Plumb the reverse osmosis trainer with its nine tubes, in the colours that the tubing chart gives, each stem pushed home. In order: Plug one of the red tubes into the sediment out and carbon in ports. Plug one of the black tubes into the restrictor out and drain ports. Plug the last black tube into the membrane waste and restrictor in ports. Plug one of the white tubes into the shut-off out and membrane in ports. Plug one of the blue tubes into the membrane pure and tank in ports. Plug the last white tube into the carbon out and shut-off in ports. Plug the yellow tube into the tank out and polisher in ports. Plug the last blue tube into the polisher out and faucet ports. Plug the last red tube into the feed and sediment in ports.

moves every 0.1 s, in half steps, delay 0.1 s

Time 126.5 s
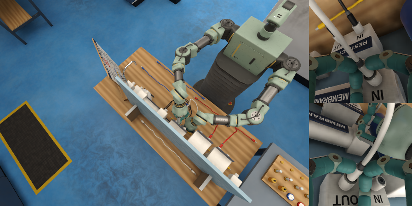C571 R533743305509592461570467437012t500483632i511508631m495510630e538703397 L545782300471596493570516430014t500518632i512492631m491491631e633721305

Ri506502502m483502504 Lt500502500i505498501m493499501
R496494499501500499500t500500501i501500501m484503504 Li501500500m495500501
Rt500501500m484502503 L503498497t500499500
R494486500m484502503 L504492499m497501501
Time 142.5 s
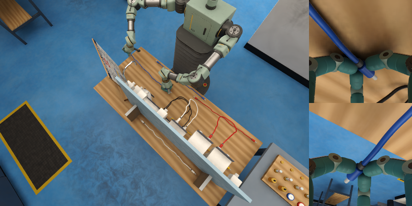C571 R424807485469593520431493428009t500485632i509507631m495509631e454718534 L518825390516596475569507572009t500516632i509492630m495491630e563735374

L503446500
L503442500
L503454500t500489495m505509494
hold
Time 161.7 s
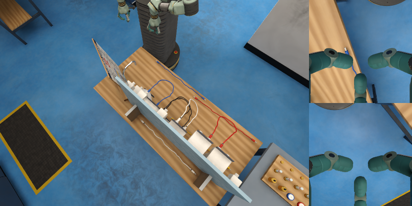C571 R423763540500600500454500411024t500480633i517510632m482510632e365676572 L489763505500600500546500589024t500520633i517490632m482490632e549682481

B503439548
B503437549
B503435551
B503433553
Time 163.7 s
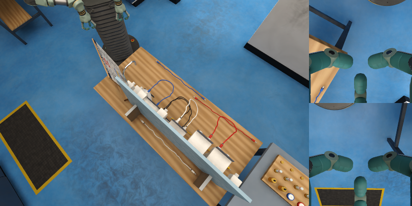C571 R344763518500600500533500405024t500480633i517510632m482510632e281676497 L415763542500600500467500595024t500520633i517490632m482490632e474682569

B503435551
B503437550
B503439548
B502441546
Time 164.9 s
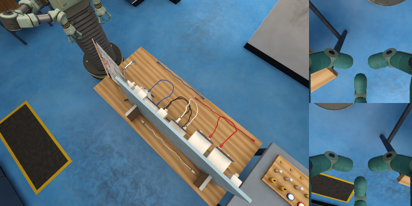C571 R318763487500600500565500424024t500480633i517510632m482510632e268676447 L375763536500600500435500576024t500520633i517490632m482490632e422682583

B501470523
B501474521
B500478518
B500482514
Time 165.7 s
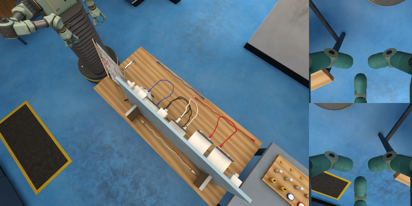C571 R314763478500600500572500431024t500480633i517510632m482510632e268676434 L366763532500600500428500569024t500520633i517490632m482490632e409682584

B500497502
B500495505
B500491508
B500486511
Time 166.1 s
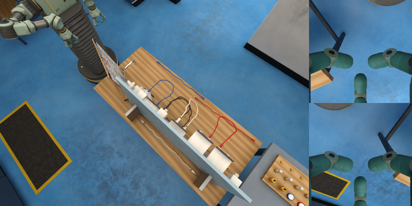C571 R314763478499600500573500432024t500480633i517510632m482510632e268676432 L366763533500600500427500568024t500520633i517490632m482490632e407682584

B501481514
B501477518
B500474521
B500470524
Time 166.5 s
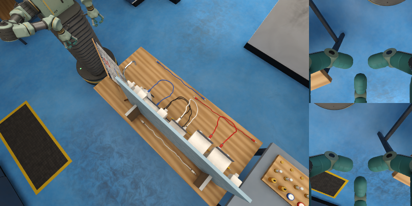C571 R312763473500600500576500435024t500480633i517510632m482510632e269676425 L361763530500600500424500565024t500520633i517490632m482490632e400682583

B501466526
B501463529
B501459532
B502456535
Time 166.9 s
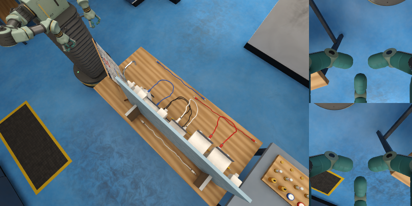C571 R310763465500600500581500442024t500480633i517510632m482510632e270676413 L354763526500600500419500558024t500520633i517490632m482490632e387682582

B502452538
B502449540
B502446542
B502444544
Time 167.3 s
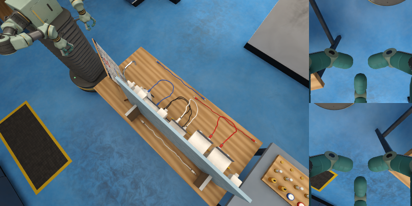C571 R307763454500600500587500451024t500480633i517510632m482510632e274676397 L344763519500600500413500549024t500520633i517490632m482490632e371682578

B502441546
B503439548
B503436550
B503434552
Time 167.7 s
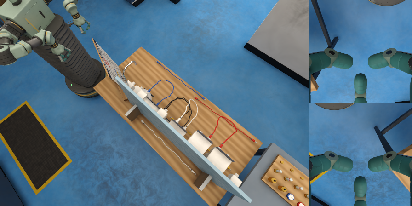C571 R306763439500600500593500464024t500480633i517510632m482510632e281676378 L333763509500600500407500536024t500520633i517490632m482490632e351682571

B503433554
B504431555
B504429555
B504428556
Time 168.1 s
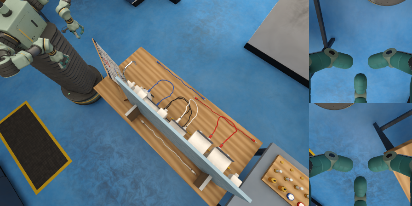C571 R307763423500600500598500479024t500480633i517510632m482510632e293676358 L323763496500600500402500521024t500520633i517490632m482490632e331682560

B504428557
B504427558
B503426559
B504425559
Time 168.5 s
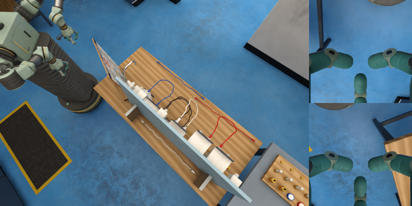C571 R311763406500600500600500496024t500480633i517510632m482510632e308676340 L314763481500600500400500504024t500520633i517490632m482490632e311682545

B504425559
B504426558
B504426558
B504427558
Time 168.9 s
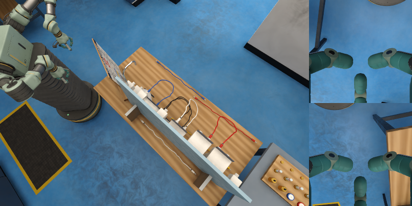C571 R318763389500600500599500513024t500480633i517510632m482510632e326676324 L308763463500600500401500487024t500520633i517490632m482490632e294682526

B504428557
B504429556
B503430555
B503431554
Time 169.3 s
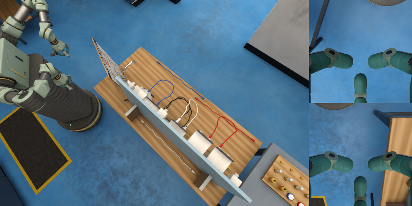C571 R328763374500600500596500530024t500480633i517510632m482510632e346676311 L305763446500600500405500470024t500520633i517490632m482490632e280682506

B503433553
B503435552
B503437550
B503439547
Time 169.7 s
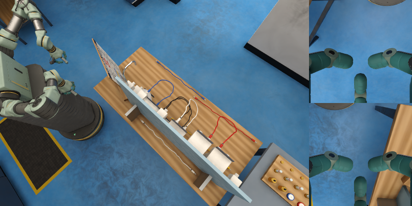C571 R338763362500600500590500544024t500480633i517510632m482510632e366676303 L305763430500600500410500456024t500520633i517490632m482490632e271682485

B503442545
B502445544
B502447542
B502450539
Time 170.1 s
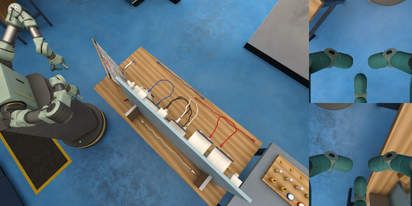C571 R349763353500600500583500556024t500480633i517510632m482510632e384676299 L308763416500600500417500444024t500520633i517490632m482490632e267682467

B502454536
B501457534
B501460532
B501464529
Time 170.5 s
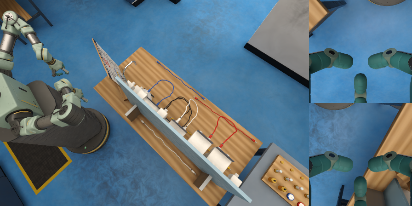C571 R359763347500600500577500564024t500480633i517510632m482510632e399676297 L311763405500600500423500436024t500520633i517490632m482490632e264682452

B501468525
B500471522
B500475520
B500479517
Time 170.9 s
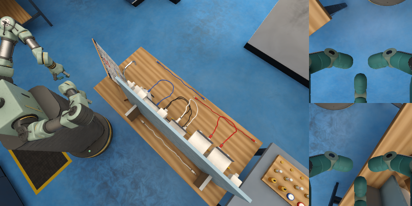C571 R365763344500600500572500570024t500480633i517510632m482510632e408676296 L313763398500600500428500430024t500520633i517490632m482490632e264682442

B501483513
B500487510
B500491507
hold
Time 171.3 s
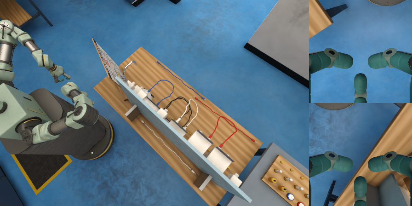C571 R369763342500600500569500572024t500480633i517510632m482510632e413676296 L315763394500600500431500428024t500520633i517490632m482490632e264682437

hold
hold
hold
B500497500
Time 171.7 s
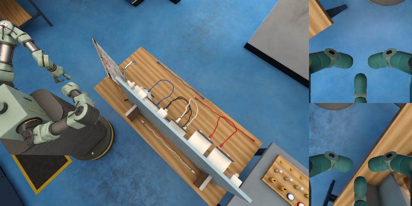C571 R369763342500600500569500572024t500480633i517510632m482510632e413676296 L315763394500600500431500428024t500520633i517490632m482490632e264682437

B501492500
B501486500
B501480500
B502474500
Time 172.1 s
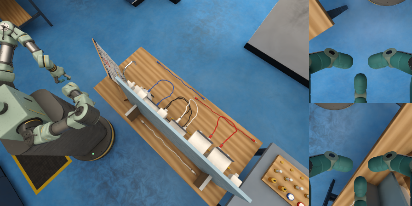C571 R372763340500600499569500572024t500480633i517510632m482510632e417676293 L317763392500600500431500428024t500520633i517490632m482490632e268682434

B503468500
B503463500
B503458500
B503454500
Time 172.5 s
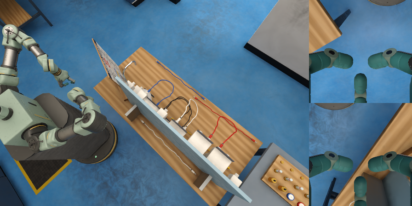C571 R383763331500600499569500572024t500480633i517510632m482510632e429676283 L329763383500600500431500428024t500520633i517490632m482490632e280682424

B504449500
B504445500
B504441501
B505438501
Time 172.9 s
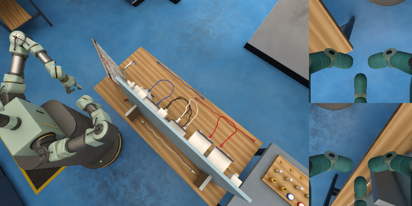C571 R400763317500600499569500572024t500480633i517510632m482510632e447676269 L346763369500600500431500428024t500520633i517490632m482490632e297682410

B505435500
B505433500
B505431500
B505429500
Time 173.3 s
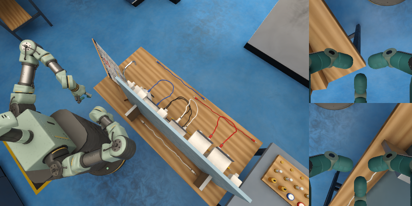C571 R422763300500600500569500573024t500480633i517510632m482510632e469676251 L367763351500600500431500427024t500520633i517490632m482490632e319682392

B505428500
B505428500
B506428500
B506428500
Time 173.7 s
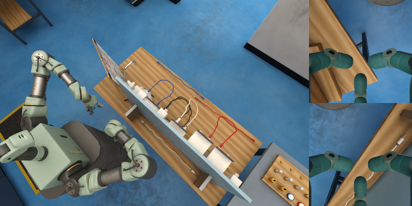C571 R445763280500600500569500573024t500480633i517510632m482510632e493676232 L391763332500600500431500427024t500520633i517490632m482490632e343682372

B505429500
B505431500
B505433500
B505435500
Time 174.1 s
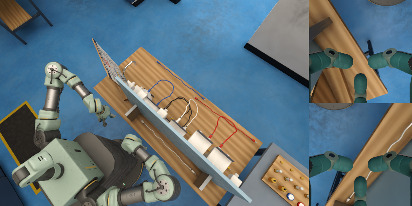C571 R469763261500600500569500573024t500480633i517510632m482510632e516676213 L414763313500600500431500427024t500520633i517490632m482490632e366682354

B504438501
B504441501
B504445500
B504449500
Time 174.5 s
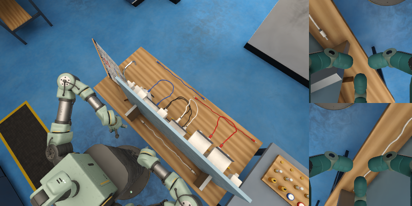C571 R489763244500600500569500573024t500480633i517510632m482510632e535676197 L434763296500600500431500427024t500520633i517490632m482490632e385682337

B504454500
B503458500
B503464500
B502469500
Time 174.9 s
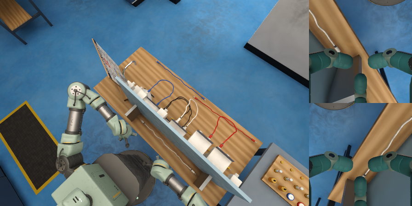C571 R504763232500600500569500573024t500480633i517510632m482510632e549676186 L449763284500600500431500427024t500520633i517490632m482490632e399682326

B502475500
B501480500
B501486500
B501492500
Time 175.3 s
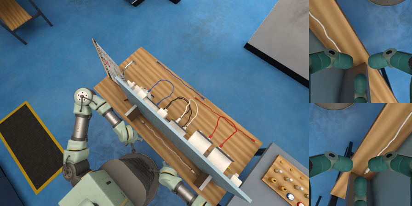C571 R512763226500600500569500573024t500480633i517510632m482510632e556675180 L457763278500600500431500427024t500520633i517490632m482490632e406682320

hold
hold
hold
hold
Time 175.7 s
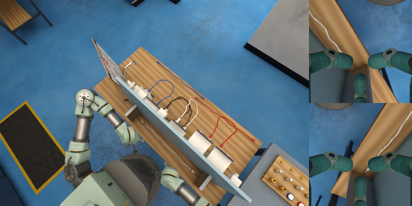C571 R512763226500600500569500573024t500480633i517510632m482510632e557676180 L458763277500600500431500427024t500520633i517490632m482490632e407682320

hold
hold
R521522495500502494500 L502522516506500500500
R542544497498502490500 L502546535511500500500
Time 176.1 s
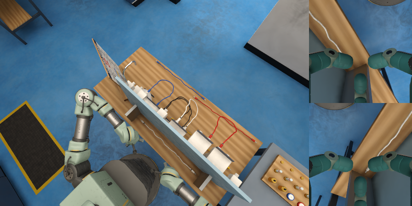C571 R513763225500600500569500573024t500480633i517510632m482510632e557676180 L458763277500600500431500427024t500520633i517490632m482490632e407682320

R565570496498504484500 L502572555516500501500
R579582496497504483500 L505582566518498501500
R585590493497502480500 L507590573518498501500
R589592492495502482500 L507590576518500501500
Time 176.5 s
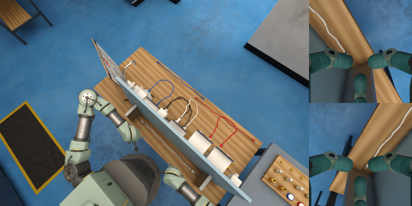C571 R523774225507600498570496571024t500480633i517510632m482510632e560684179 L459774286500600508432506427024t500520633i517490632m482490632e408691322

R588592490497502483500 L504592576518500501500
R589592492497502483500e520590483 L504592576518500501500
R589594492498502482500e521598473 L504592576520500500500
R589594492498502482500e517594474 L505592578520500500500
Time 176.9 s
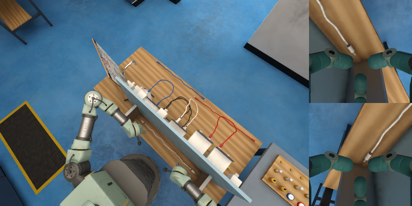C571 R537789224516599496570492571024t500480633i517510632m482510632e563697177 L460788299499598517432512428024t500520633i517490632m482490632e408701324

R589594492498504482500 L505592578520500500500
R586592492498504482500e505584483 L505590575518500501500e504550501
R579584490498504484500e503584483 L504584568517500500500e507570496
R569572492498502484500e500574486 L502572558514500500500
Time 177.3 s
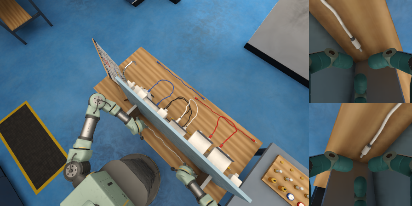C571 R551804223525597494570486570024t500480633i517510632m482510632e564710174 L462803311498596527432519429024t500520633i517490632m482490632e409711324

R548548494 L502550538
L500524520506500500500
L499508507
hold
